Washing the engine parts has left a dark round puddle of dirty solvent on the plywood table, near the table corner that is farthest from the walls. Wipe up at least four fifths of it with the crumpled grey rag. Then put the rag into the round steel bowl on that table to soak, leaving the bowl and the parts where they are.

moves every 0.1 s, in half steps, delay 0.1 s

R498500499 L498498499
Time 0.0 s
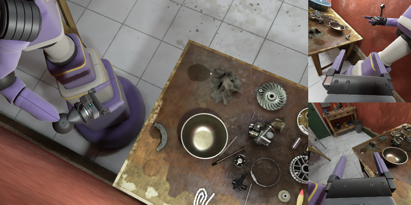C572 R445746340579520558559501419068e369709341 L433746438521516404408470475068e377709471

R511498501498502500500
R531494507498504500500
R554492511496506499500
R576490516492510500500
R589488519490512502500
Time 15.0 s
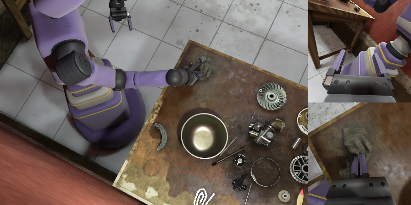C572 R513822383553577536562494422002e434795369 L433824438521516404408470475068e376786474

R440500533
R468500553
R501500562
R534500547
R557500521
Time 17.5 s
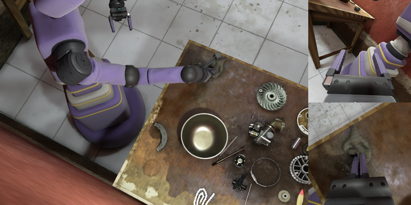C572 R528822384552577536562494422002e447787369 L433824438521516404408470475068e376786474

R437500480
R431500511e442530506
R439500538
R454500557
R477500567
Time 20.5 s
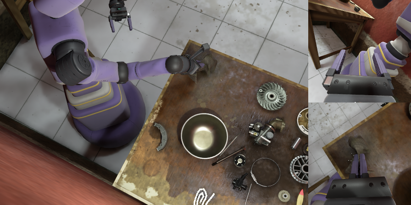C572 R517805387555577532556494417002e438791374 L433824438521515404408470475068e376786474

R523440410502520500500
R524448404500520500500
R522452406500520500500
R521456410500520500500
R516464430502516500500
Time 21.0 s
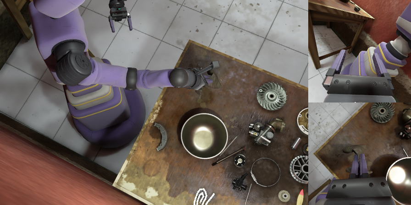C572 R523792365560577523542495409002e449786366 L433824438521516404408470475068e376786474

R511476452502510500500
R504488476500506500500
R500494492
hold
hold
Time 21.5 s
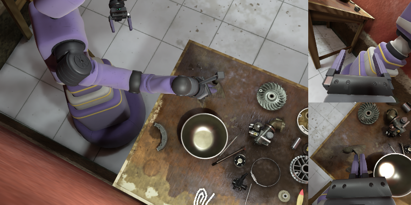C572 R526786354561577519533496406002e454782361 L433824438521516404408470475068e376786474

hold
hold
hold
hold
hold
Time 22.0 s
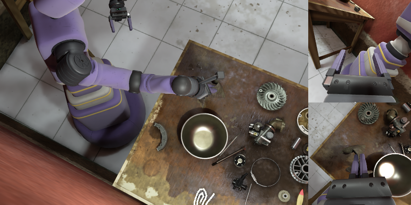C572 R526786354561577519533496406002e454782361 L433824438521516404408470475068e376786474

hold
hold
hold
hold
hold
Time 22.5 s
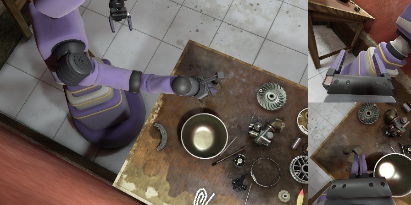C572 R526786354561577519533496406002e454782361 L433824438521516404408470475068e376786474

hold
hold
hold
hold
hold
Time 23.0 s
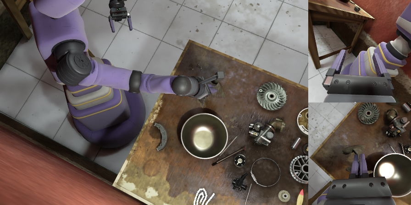C572 R526786354561577519533496406002e454782361 L433824438521516404408470475068e376786474

hold
R496498476500506500500
R493496448500514498500
R491494422501520498500
R490494401502526500500e504494456
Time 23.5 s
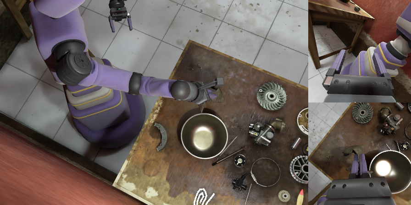C572 R525786349562576516529496404002e454782359 L433824438521516404408470475068e376786474

R490496393502528500500
R488500394500528500500
R488522410500524500500
R492546432500518500500
R495562462500512500500
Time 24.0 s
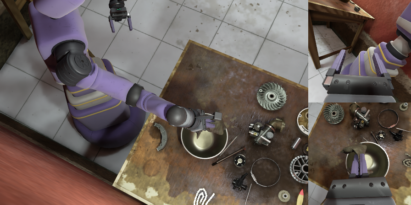C572 R523789320565576501504498400002e454781348 L433824438521516404408470475068e376786474

R497570486
R498572499
R496568501
R496558501
R496546501
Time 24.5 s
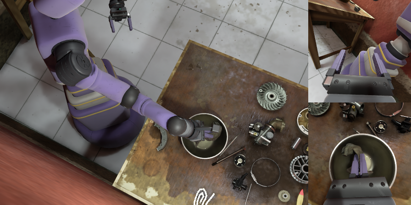C572 R523806317565576499501498400002e448786348 L433824438521516404408470475068e376786474

R496524501
hold
hold
hold
hold
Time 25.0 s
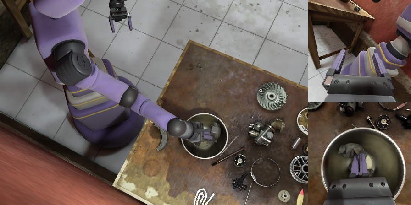C572 R522812317565576499501498400002e447787349 L433824438521516404408470475068e376786474

hold
R500498502
hold
hold
hold
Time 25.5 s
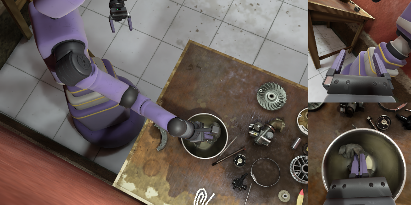C572 R523812317565576499501498400002e447787349 L433824438521516404408470475068e376786474

R496498501500500500540
R498498500500500500540
R498498500500500500540
R498498500500500500534
hold
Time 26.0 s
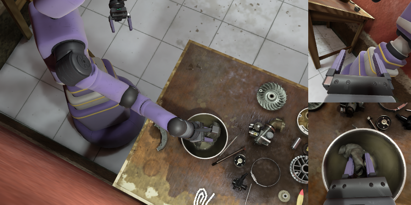C572 R523812317565576499501498400026e447787349 L433824438521516404408470475068e376786474

hold
R496492499500500498504
R492474500e499500494
R488454501500500500508
R484432500
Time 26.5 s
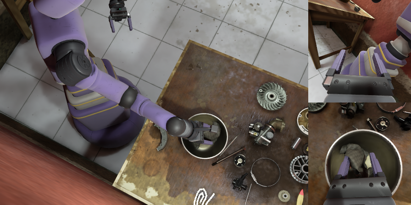C572 R522809317565576499501498400056e446788349 L433824438521516404408470475068e376786474

R481418498500500500507
R479414499
R482420500500500500504
R486438501
R490460500
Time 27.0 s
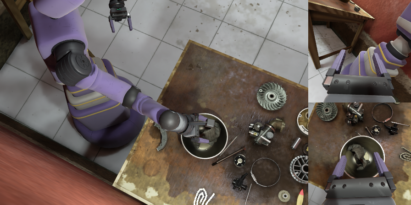C572 R517788317565576498501497400068e450784347 L433824438521516404408470475068e377786474

R494480499
hold
hold
hold
hold
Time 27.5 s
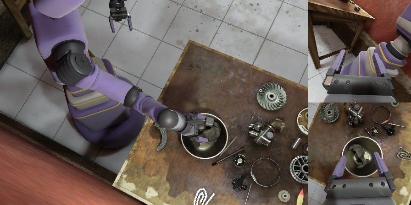C572 R516785317565576499501498400068e452782347 L433824438521516404408470475068e377786474

hold
hold
hold
hold
hold
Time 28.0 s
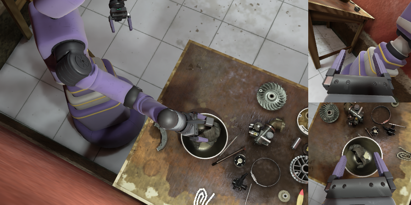C572 R516785317565576499501498400068e452782347 L433824438521516404408470475068e377786474

hold
hold
hold
hold
hold
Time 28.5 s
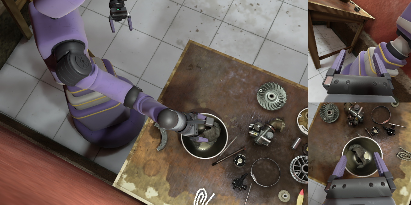C572 R516785317565576499501498400068e452782347 L433824438521516404408470475068e377786474

hold
hold
hold
hold
hold
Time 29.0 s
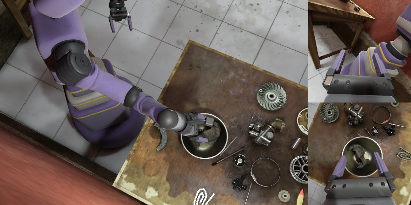C572 R516785317565576499501498400068e452782347 L433824438521516404408470475068e377786474

done
